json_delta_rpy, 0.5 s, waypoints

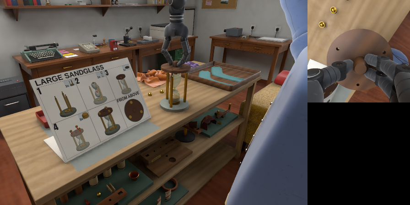R 635 -182 238, -2 0 -100, -91 -41 1, 20, tips 0 -21 176, 15 21 178, -15 22 178. Base. Camera 25 578 493, 63 -64 -44, -71 -70 -1

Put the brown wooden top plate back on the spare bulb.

{"arm": {"position": {"x": -0.1, "y": -0.5, "z": -5.2}, "grip": 0.03, "thumb": {"thumb_x": 0.0, "thumb_y": 17.6, "thumb_z": -7.6}, "index": {"index_x": 0.0, "index_y": -12.8, "index_z": -4.8}, "middle": {"middle_x": 0.0, "middle_y": -16.8, "middle_z": -6.0}}, "base": {"forward": 0.0, "left": 0.1, "turn_left": 0.0}}
